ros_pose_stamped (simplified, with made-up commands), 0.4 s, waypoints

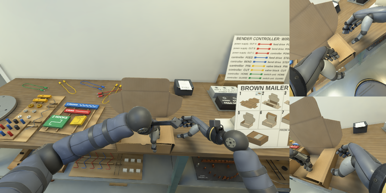R 528 -165 965, 15 77 -62, 99 -12 9, 56, tips 15 11 124, 21 82 125, 4 82 125, -12 83 122, -27 84 110. L 455 -51 973, -20 -13 -97, -96 21 17, 55, tips 15 -11 124, 21 -82 125, 4 -82 126, -12 -83 122, -27 -84 109. Base. Camera 136 -2 1456, 79 -1 -61, -1 -100 0
right_pose: {position: {x: 0.5281, y: -0.1649, z: 0.9654}, orientation: {x: -0.660, y: -0.611, z: -0.353, w: 0.260}}
right_gripper: {position: 0.0558}
right_thumb: {thumb_x: 0.0146, thumb_y: 0.0112, thumb_z: 0.1245}
right_index: {index_x: 0.0210, index_y: 0.0820, index_z: 0.1254}
right_middle: {middle_x: 0.0040, middle_y: 0.0820, middle_z: 0.1253}
right_ring: {ring_x: -0.0121, ring_y: 0.0825, ring_z: 0.1217}
right_little: {little_x: -0.0272, little_y: 0.0842, little_z: 0.1096}
left_pose: {position: {x: 0.4548, y: -0.0511, z: 0.9728}, orientation: {x: 0.629, y: -0.768, z: -0.012, w: 0.119}}
left_gripper: {position: 0.0552}
left_thumb: {thumb_x: 0.0151, thumb_y: -0.0115, thumb_z: 0.1243}
left_index: {index_x: 0.0214, index_y: -0.0817, index_z: 0.1252}
left_middle: {middle_x: 0.0040, middle_y: -0.0817, middle_z: 0.1255}
left_ring: {ring_x: -0.0123, ring_y: -0.0830, ring_z: 0.1219}
left_little: {little_x: -0.0274, little_y: -0.0841, little_z: 0.1091}
base: {forward: 0.0000, left: 0.0000, turn_left: 0.000}

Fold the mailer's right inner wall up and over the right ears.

right_pose: {position: {x: 0.5096, y: -0.1454, z: 0.9396}, orientation: {x: -0.665, y: -0.583, z: -0.351, w: 0.308}}
right_gripper: {position: 0.0569}
right_thumb: {thumb_x: 0.0148, thumb_y: 0.0114, thumb_z: 0.1245}
right_index: {index_x: 0.0210, index_y: 0.0810, index_z: 0.1259}
right_middle: {middle_x: 0.0040, middle_y: 0.0821, middle_z: 0.1253}
right_ring: {ring_x: -0.0126, ring_y: 0.0832, ring_z: 0.1217}
right_little: {little_x: -0.0274, little_y: 0.0854, little_z: 0.1091}
left_pose: {position: {x: 0.4585, y: -0.0504, z: 0.9470}, orientation: {x: 0.609, y: -0.782, z: 0.011, w: 0.133}}
left_gripper: {position: 0.0549}
left_thumb: {thumb_x: 0.0150, thumb_y: -0.0120, thumb_z: 0.1249}
left_index: {index_x: 0.0215, index_y: -0.0824, index_z: 0.1252}
left_ring: {ring_x: -0.0123, ring_y: -0.0828, ring_z: 0.1218}
left_little: {little_x: -0.0274, little_y: -0.0840, little_z: 0.1092}
